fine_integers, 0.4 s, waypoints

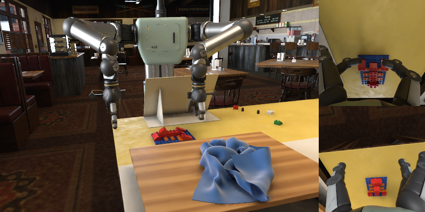R 549 -289 122, 0 0 -100, -100 -8 0, 126, tips 0 -76 145, 23 102 129, 0 73 147, -23 102 129. L 498 108 86, 0 0 -100, 100 1 0, 44, tips 0 32 129, 23 -101 131, 0 -30 130, -23 -102 130. Base. Camera 1564 -204 450, -96 11 -26, 12 99 -3
54903,-28934,12249,-23122,21260,15,12610,0,-7561,14457,2303,10233,12908,0,7337,14688,-2303,10234,12884,49762,10817,8646,-22078,-22326,16,4403,0,3186,12861,2303,-10075,13090,0,-2987,13005,-2303,-10224,12957,0,0,0

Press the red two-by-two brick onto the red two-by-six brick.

54892,-28842,12279,-23134,21271,-10,12610,0,-7505,14494,2303,10241,12899,0,7353,14679,-2303,10242,12875,44698,25605,8679,-23135,-21229,-67,4405,0,3214,12848,2303,-10270,12903,0,-3028,12947,-2303,-10247,12951,8,13,-3
